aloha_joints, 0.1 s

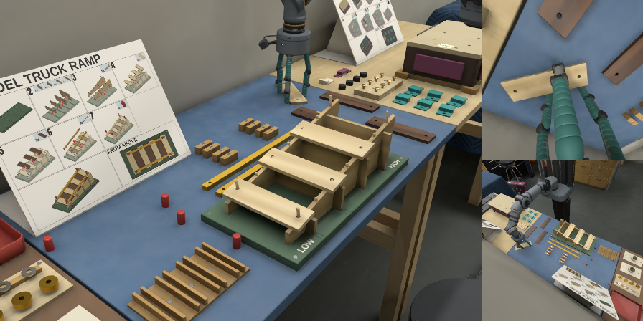R joints -12 10 78 48 -18 64 83, 712 51 -4, 0 0 -100, -99 14 0, 75. Torso joints 830. Base. Camera -75 1241 572, 55 -67 -50, -77 -64 0
[-0.212, 0.175, 1.355, 0.830, -0.306, 1.121, 1.445, 0.59, 0.830, 0.000, 0.000, 0.000]

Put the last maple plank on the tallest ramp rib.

[-0.213, 0.177, 1.348, 0.837, -0.306, 1.121, 1.445, 0.52, 0.830, 0.000, 0.000, 0.000]
